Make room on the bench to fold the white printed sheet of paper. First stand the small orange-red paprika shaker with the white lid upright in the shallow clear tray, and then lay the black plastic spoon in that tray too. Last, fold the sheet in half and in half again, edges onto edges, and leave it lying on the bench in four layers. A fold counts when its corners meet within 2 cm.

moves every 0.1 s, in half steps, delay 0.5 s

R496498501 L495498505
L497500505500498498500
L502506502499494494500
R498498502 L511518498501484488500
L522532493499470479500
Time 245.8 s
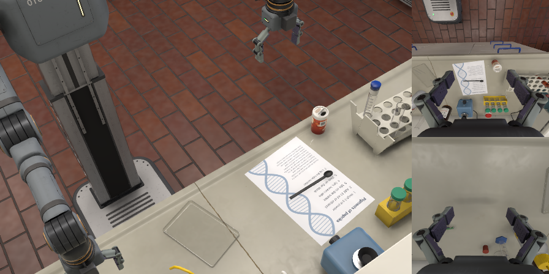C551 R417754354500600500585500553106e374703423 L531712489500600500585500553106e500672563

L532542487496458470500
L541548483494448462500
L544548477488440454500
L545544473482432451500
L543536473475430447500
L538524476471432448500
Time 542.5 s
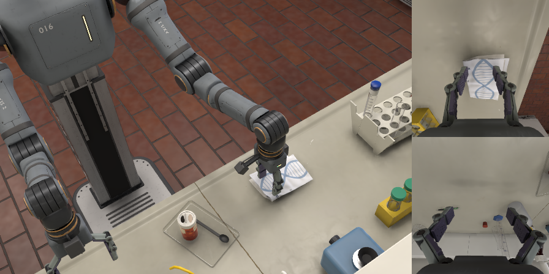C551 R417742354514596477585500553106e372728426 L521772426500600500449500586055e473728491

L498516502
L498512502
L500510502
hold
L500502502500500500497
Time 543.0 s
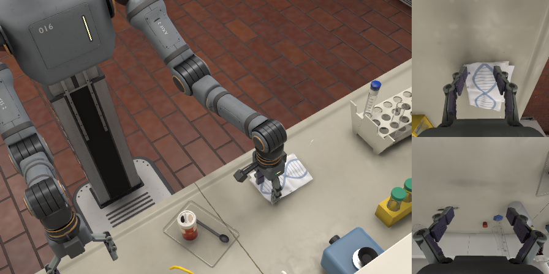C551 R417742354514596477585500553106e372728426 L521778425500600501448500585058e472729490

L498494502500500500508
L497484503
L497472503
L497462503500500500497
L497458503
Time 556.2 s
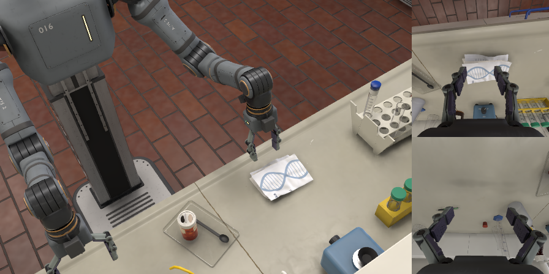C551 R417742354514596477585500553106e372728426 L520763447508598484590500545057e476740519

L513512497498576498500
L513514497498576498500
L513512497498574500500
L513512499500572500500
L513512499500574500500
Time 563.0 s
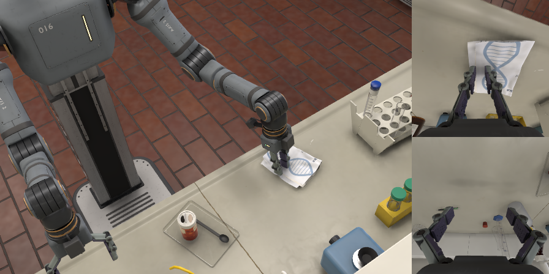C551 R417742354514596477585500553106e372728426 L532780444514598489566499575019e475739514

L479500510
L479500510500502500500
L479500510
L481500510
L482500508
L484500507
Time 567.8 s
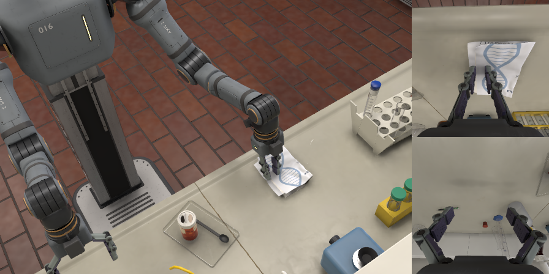C551 R417742354514596477585500553106e372728426 L525780439510598485585500553019e472741512

L491448502498500500540
L487438503498500500540
L485430505500500500533
L485430505
L487440505
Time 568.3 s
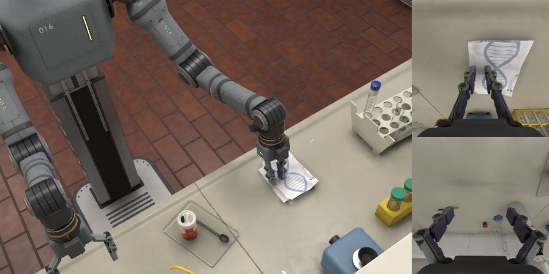C551 R417742353514596477585500553106e372728426 L528778435510598485585500553019e473738507

L491454504
L493470503
L495482503
hold
L498496502
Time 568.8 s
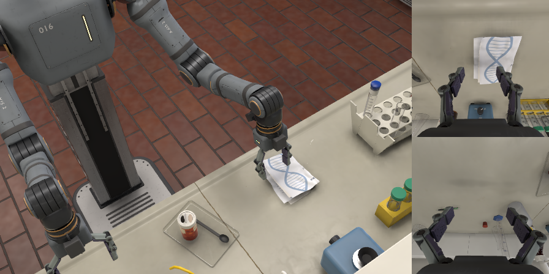C551 R417742354514596477585500553106e372728426 L526766435510598485585500553070e475737506

hold
hold
L500502502500488500496
L502504502500474502500
L503510503501452504500
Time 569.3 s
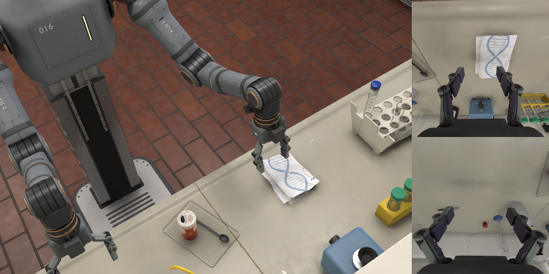C551 R417742354514596477585500553106e372728426 L524760436510598485585500553070e476736505

L507514504503436507500
L507518504502428509500
L507518504502426509500
L507518504502426509500
L509518504502424509500
L509518504502422509500
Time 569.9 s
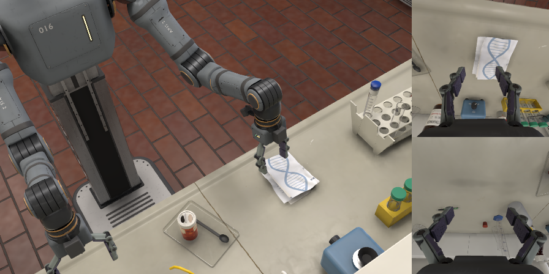C551 R417742354514596477585500553106e372728426 L525761436510599487574501567066e475736505

L507520504502420509500
L507520506502420509500
L507518504502420509500
L507518506500424508500
L507518504500430508500
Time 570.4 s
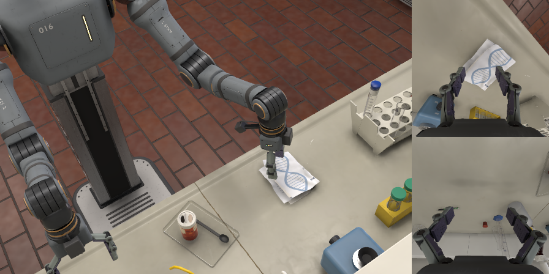C551 R417742354514596477585500553106e372728426 L527766436509600495528503596066e475734502

L505522503501442506500
L503526503501458504500
L502532502502476502500
L500534502
L498532502500496500500
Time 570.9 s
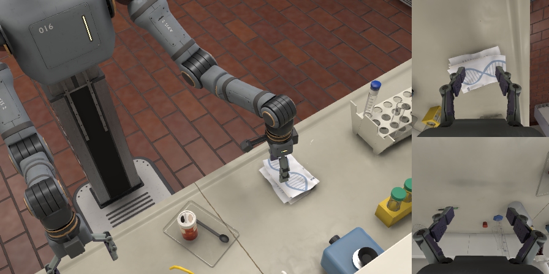C551 R417742354514596477585500553106e372728426 L530771437503600500466501594066e477730499

L495528503
L497520503498500500500
L498514502
L498508502
hold
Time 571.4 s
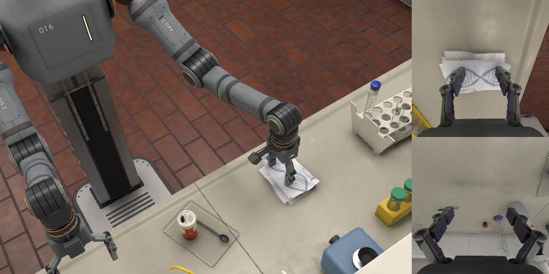C551 R417742354514596477585500553106e372728426 L530777437500600502449499586066e478730498

hold
hold
hold
L498502502
L498502502500500500494
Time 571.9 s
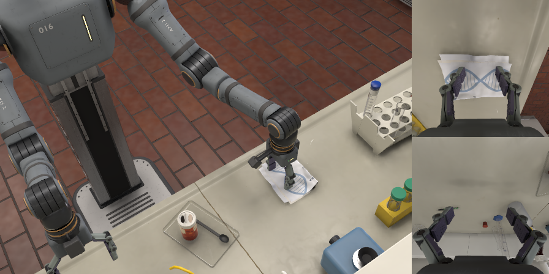C551 R417742354514596477585500553106e372728426 L530781437500600501449499586066e477730498

hold
hold
L498502502500500500490
hold
L497504503500500500505
L497504503500500500504
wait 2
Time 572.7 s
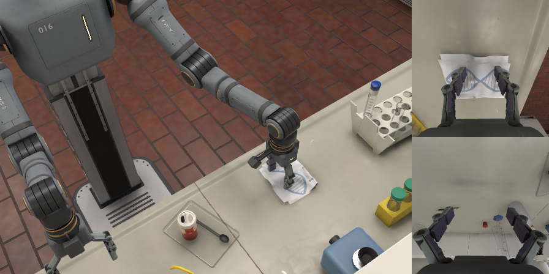C551 R417742354514596477585500553106e372728426 L530781437500600501449500586061e477730498

hold
hold
hold
hold
hold
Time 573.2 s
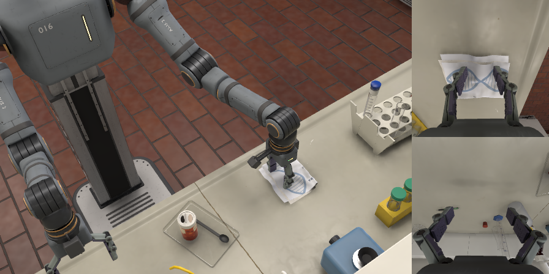C551 R417742354514596477585500553106e372728426 L530781437501600501448500586060e477731498

hold
hold
L497502503500500502492
hold
hold
hold
L497502503
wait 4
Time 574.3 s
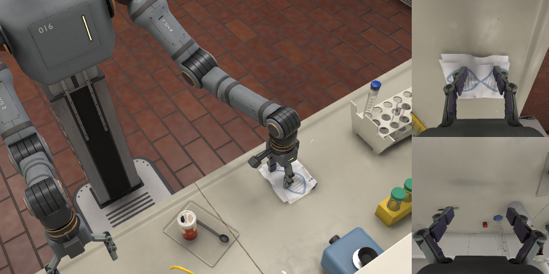C551 R417742354514596477585500553106e372728426 L530780437500600500448500586054e477730498

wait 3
L498498502
L498492502
L498484502
L498472502500500500524
L497456497
L495442495
L494430490
L492428488
L492438490
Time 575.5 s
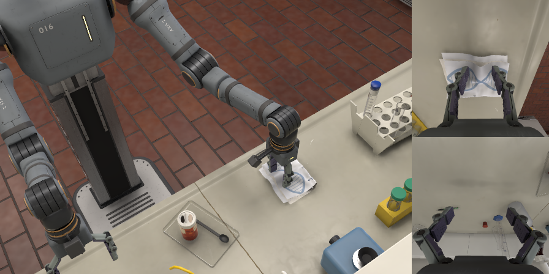C551 R417742353514596477585500553106e372728426 L530779437500600500448499586050e477730498

L494454492
L495472497
L497484497
L498492500
hold
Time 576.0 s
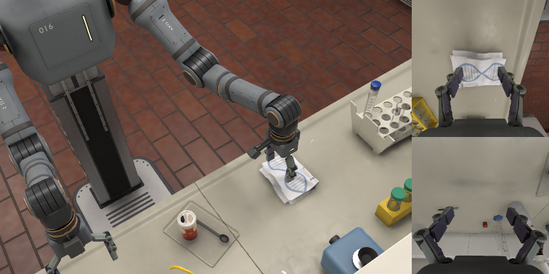C551 R417742354514596477585500553106e372728426 L529767435500600500448500586075e478728497

hold
L497506505500500500505
L496518509
L493538515
L490552518
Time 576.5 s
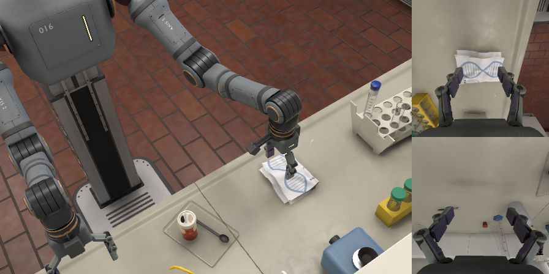C551 R417742354514596477585500553106e372728426 L529762434500600501448499586075e479726495

L490558518
L492556517
L495548511
L496542507
L497534503
L498528502
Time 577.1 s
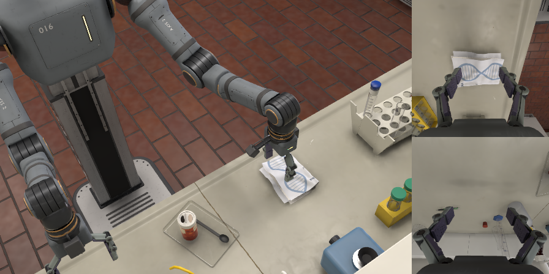C551 R417742354514596477585500553106e372728426 L528768435500600501448499586080e478729497

L498522502
L498516502
L498510502
L498506502
hold
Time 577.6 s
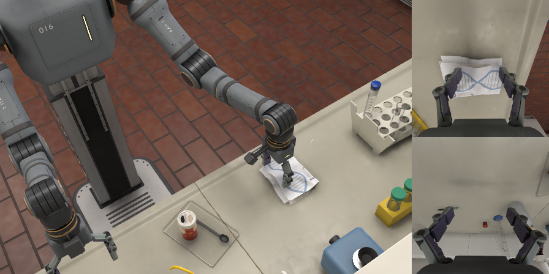C551 R417742354514596477585500553106e372728426 L528779437500600501448499586080e476732500

L498502502500500500492
L498500502
hold
hold
L497502503500500500494
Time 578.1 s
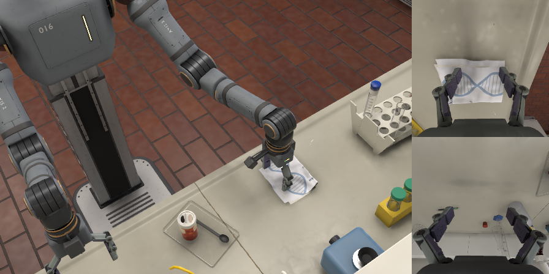C551 R417742354514596477585500553106e372728426 L528782437500600501448499586080e476732500

hold
L497502503502500500490
hold
L498504502500500500505
hold
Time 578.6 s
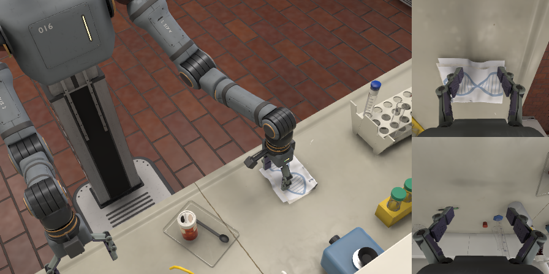C551 R417742354514596477585500553106e372728426 L528781437500600500448500586073e476732499

hold
hold
L497502503500500500497
hold
L497502503502500500490
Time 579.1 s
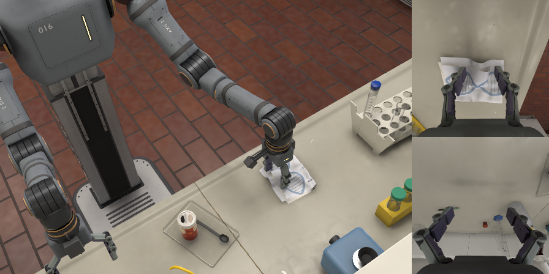C551 R417742354514596477585500553106e372728426 L528781437501600501449500586064e476732499

L498502502502500500505
L498504502500500502505
hold
hold
L499500504500500500500
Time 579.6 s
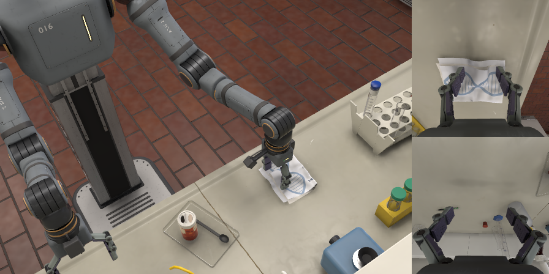C551 R417742354514596477585500553106e372728426 L528781437501600501449500586067e475733500

hold
hold
L498502502500500500494
hold
L497502503
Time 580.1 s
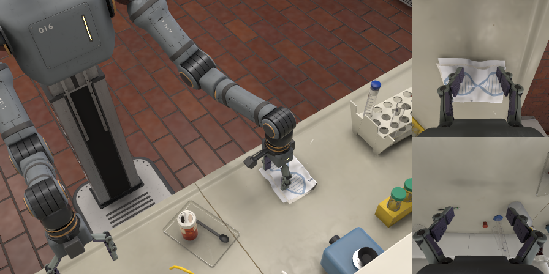C551 R417742354514596477585500553106e372728426 L528781437500600500449500586070e476732500

hold
hold
hold
L498502502500500500495
hold
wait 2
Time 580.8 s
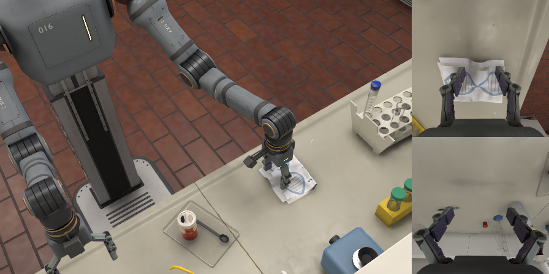C551 R417742354514596477585500553106e372728426 L528781437500600500449500586065e476733500

L500502502
hold
hold
L497502503
hold
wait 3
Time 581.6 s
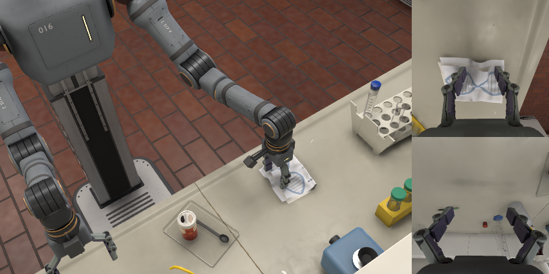C551 R417742354514596477585500553106e372728426 L528781437500600500449500586062e476732500

L498498502
L498492502
L498482502
L500470500500500500514
L501454496
L502444492
L503432488
L503428486
L503436486
L500452490
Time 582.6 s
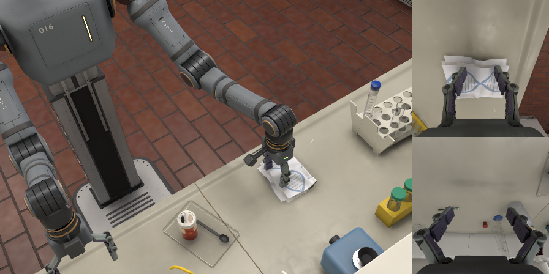C551 R417742353514596477585500553106e372728426 L528778437500600501449500586061e476732500

L499470496
L498484500
hold
hold
hold
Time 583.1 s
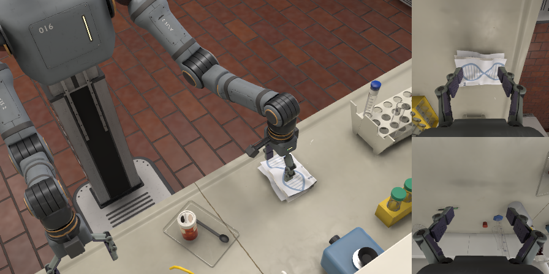C551 R417742354514596477585500553106e372728426 L529764434500600501449500586075e478727495

L503504497500496500468
L507514489500494500500
L513528478500488500500
L517540471500484500500
L520544468500482500500
L517544469500484498500
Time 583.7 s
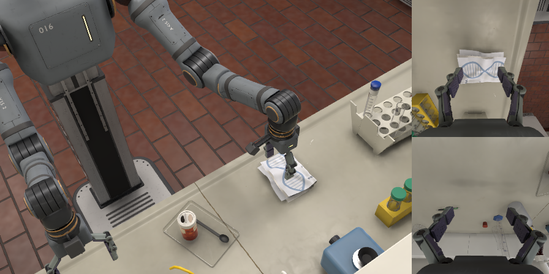C551 R417742354514596477585500553106e372728426 L529762434500600501449500586075e479726495

L513540480498488498500
L505534489
L500530498
L498528502
L500524502
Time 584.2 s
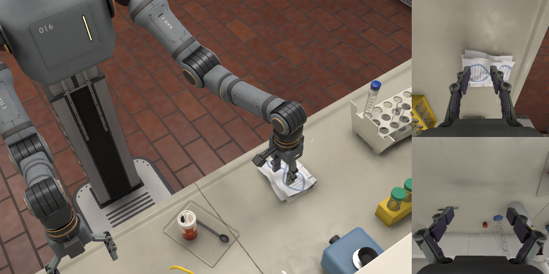C551 R417742354514596477585500553106e372728426 L532769429499600501442499581043e479721490

L497520503500500500500
L498514502
L497510503
hold
L497502503
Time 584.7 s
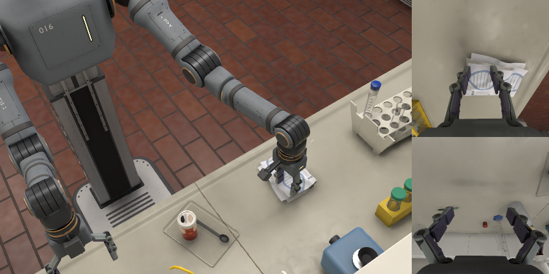C551 R417742354514596477585500553106e372728426 L534777426500600501437499578043e479718487

hold
hold
hold
hold
L497502503500500500495
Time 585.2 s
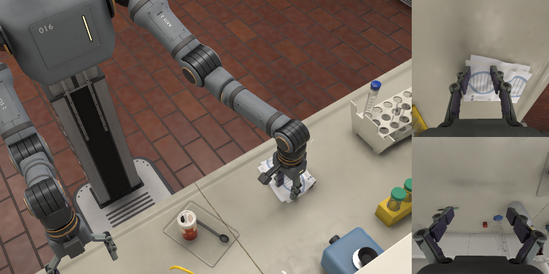C551 R417742354514596477585500553106e372728426 L534780426500600501437499578043e480717486

hold
L497502503500500500495
hold
hold
hold
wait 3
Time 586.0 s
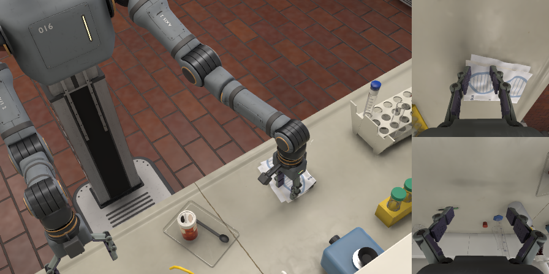C551 R417742354514596477585500553106e372728426 L534780426500600501437499578039e480716486

hold
L495498505
L495492505
L495482505
L494470507500502500537
L490456516500506500500
L484446527500512500500
L478438536500516500500
L475436537500518500500
L478446532500516500500
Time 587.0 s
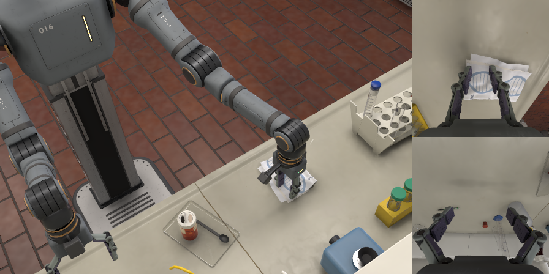C551 R417742353514596477585500553106e372728426 L534779426500600501437499578038e479717487

L482460525502512500500
L488476516
L494486509502504502500
hold
hold
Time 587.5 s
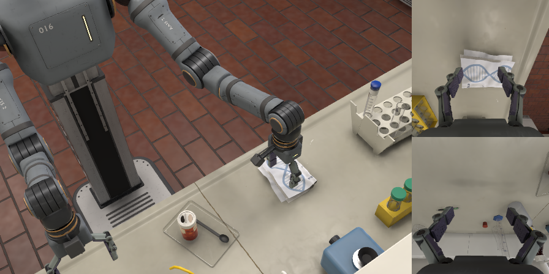C551 R417742354514596477585500553106e372728426 L531767431501600500445500583075e478724492

hold
L496500507500512500513
L495504513498526498500
L495510521498544498500
L496512526498558498500
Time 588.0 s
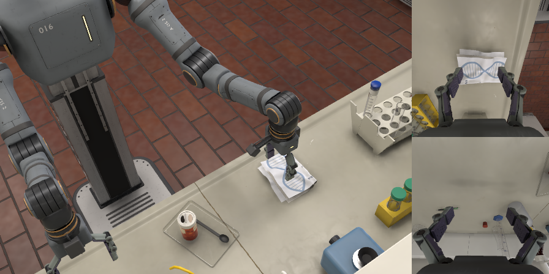C551 R417742353514596477585500553106e372728426 L529763434500600501449499586075e479726495

L497516530500570498500
L497516532500576498500
L496518534501578496500
L494518534498578498500
L496518534498576498500
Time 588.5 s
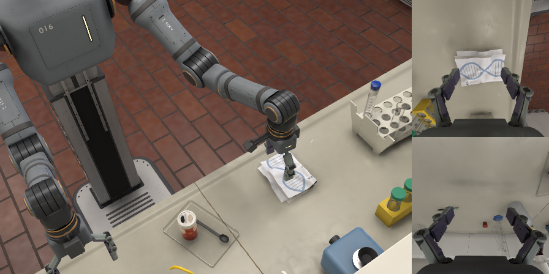C551 R417742354514596477585500553106e372728426 L529765436501600500468500595088e478729498

L497516532498576498500
L497516532501576496500
L497516532501576496500
L495516532501576496500
L495516532500572498500
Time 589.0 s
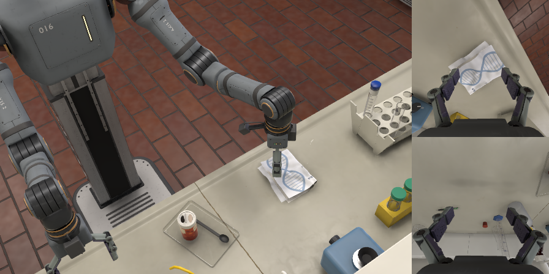C551 R417742354514596477585500553106e372728426 L529769442503600499518501598088e478733504

L496520528498564498500
L497524522498552500500
L497530514500532500500
L497532505500516500500
L497532503
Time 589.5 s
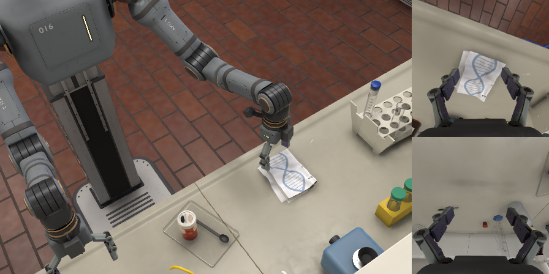C551 R417742354514596477585500553106e372728426 L528772449504600497567500574088e478737512

L498528502
L498522502
L498516502
hold
L498500502
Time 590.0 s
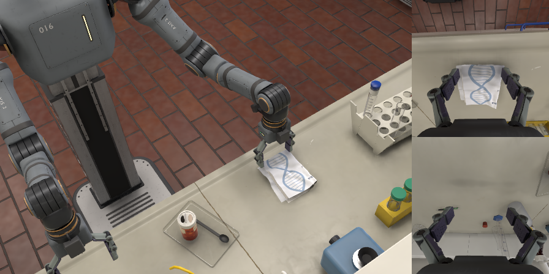C551 R417742354514596477585500553106e372728426 L528779452503600495586500551088e478739518

L498488502
L498476502
L498464502
L498456502500496500490
L499456496500486500487
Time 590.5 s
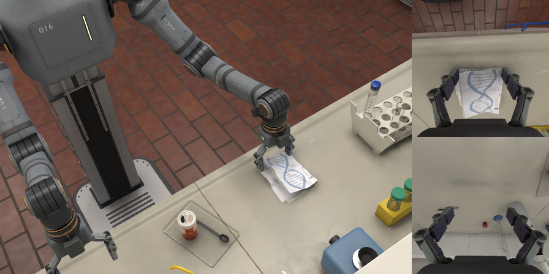C551 R417742354514596477585500553106e372728426 L528783452503600495586499551089e477740518

L498460489500470500500
L500468482502452502500
L499474475502438502500
L500478471502430502500
L498480471500424502500
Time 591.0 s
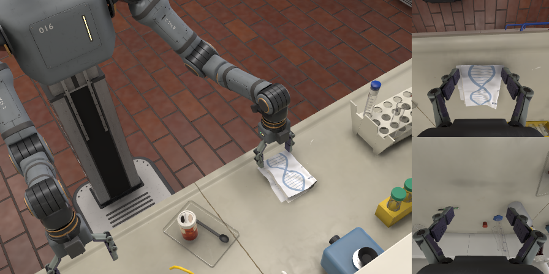C551 R417742354514596477585500553106e372728426 L528777452503600495585500552085e478739518

L498480471500424502500
L498480473500426502500
L500478471502426502500
L500480471502424502500
L501478469500420502500
